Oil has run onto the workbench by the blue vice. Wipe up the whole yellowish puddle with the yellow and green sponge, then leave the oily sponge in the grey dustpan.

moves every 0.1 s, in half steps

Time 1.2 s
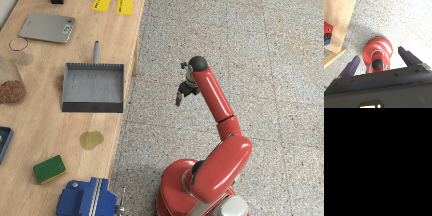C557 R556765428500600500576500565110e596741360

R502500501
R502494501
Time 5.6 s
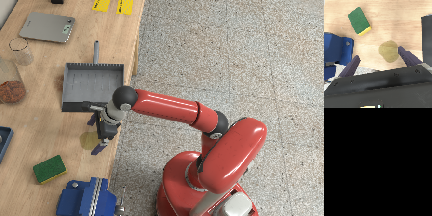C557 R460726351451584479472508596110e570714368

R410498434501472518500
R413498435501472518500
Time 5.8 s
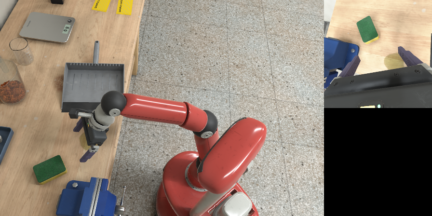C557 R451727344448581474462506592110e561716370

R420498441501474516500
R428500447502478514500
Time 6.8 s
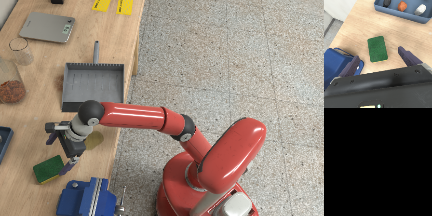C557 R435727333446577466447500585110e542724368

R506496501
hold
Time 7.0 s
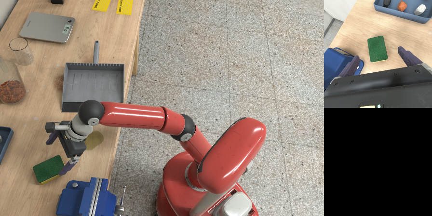C557 R436727333446577466447500585110e543724368

hold
hold
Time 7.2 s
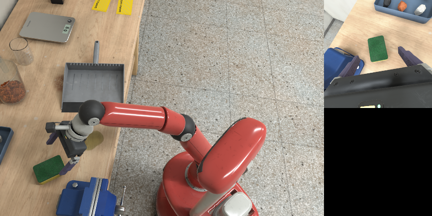C557 R436727333446577466447500585110e543724368

R500510496
R493524490500500500496
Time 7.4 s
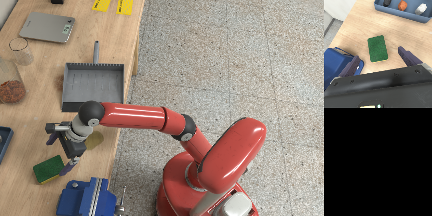C557 R435728332446577466447500585110e543724368

R487540485
R482550481499500502487
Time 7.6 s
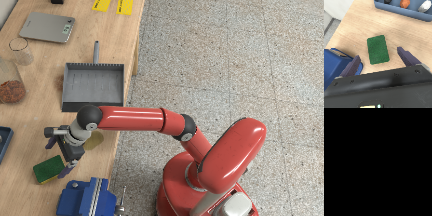C557 R433733331446577466447500585099e543724368

R479548479
R477540483500500500490
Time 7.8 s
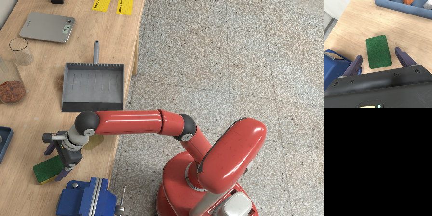C557 R431738329445576466447500585086e543723368

R478532485
R484526488
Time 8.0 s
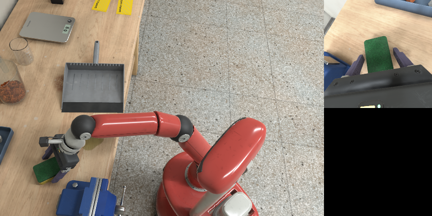C557 R428741327446577466447500585083e541725368

R493514492
hold
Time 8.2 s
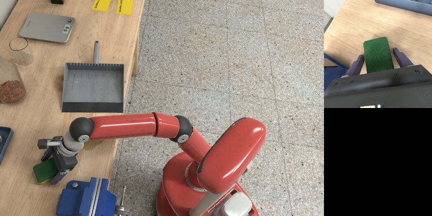C557 R427742327446577466447500585083e540725368

hold
R504496502500500500460
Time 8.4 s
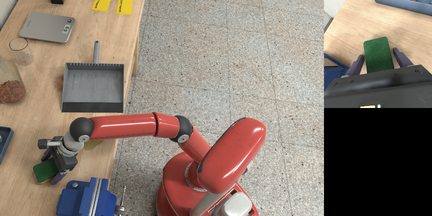C557 R428742327446577466447500585081e540725368

R502498501500500500460
R502498501500500500467
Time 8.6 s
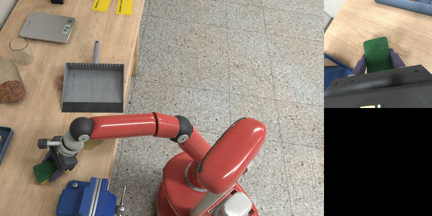C557 R428742327446577466447500585054e540725368

hold
hold
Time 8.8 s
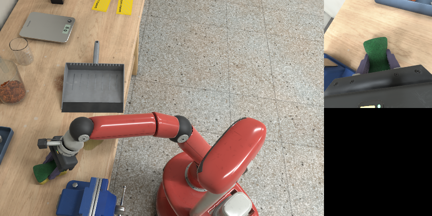C557 R428742327446577466447500585045e540725368

hold
hold
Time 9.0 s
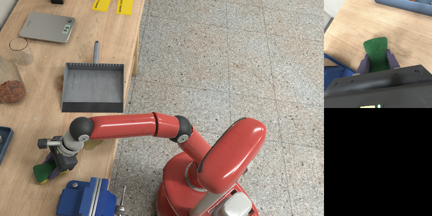C557 R428742327446577466447500585044e540725368

R503500499501500503496
hold
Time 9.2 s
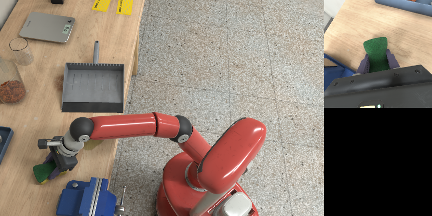C557 R428742327445576466447500585044e540725368

R504498500500500500500
hold
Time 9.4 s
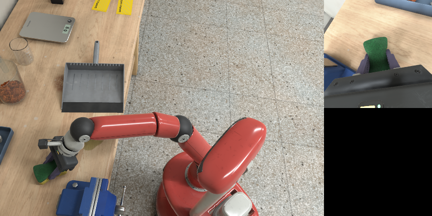C557 R428742327445577466447500585044e540725368

R502500501
R504498502
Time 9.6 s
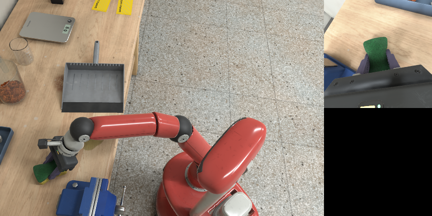C557 R428742327445577466447500585044e540725368

R511488505500504500500
R524474511500508500500
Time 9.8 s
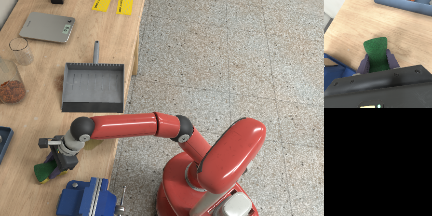C557 R429741327445577467449500586044e541725368

R543460522500516500500
R559454534500520500500
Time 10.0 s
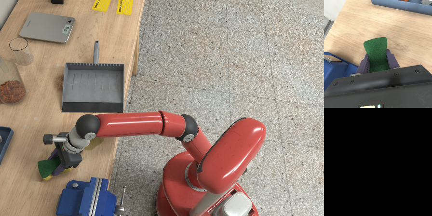C557 R433737330443577470454500589044e545723368

R578462545500524500500
R588480552502526501500
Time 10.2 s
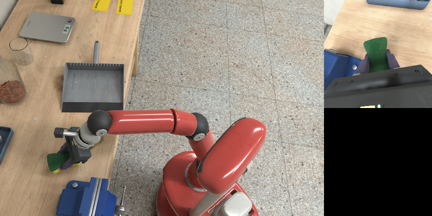C557 R441734335441577475462500592044e554719368

R586504551500526500500
R577522543500524500500
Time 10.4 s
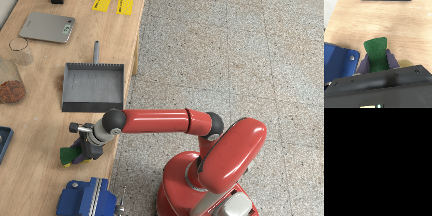C557 R450735340438576481470500596044e566715367

R556530531501518498500
R537526520501512498500
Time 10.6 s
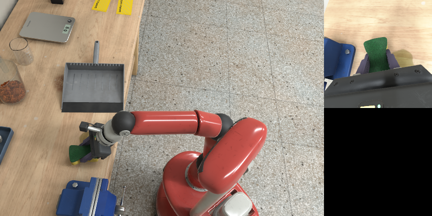C557 R455738343437576485476500597044e575713365

R517516510
R507506503500502500500
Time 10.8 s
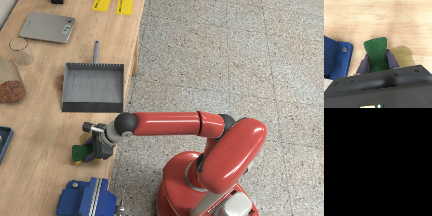C557 R456739344437577485478500597044e577713365

hold
R502498501
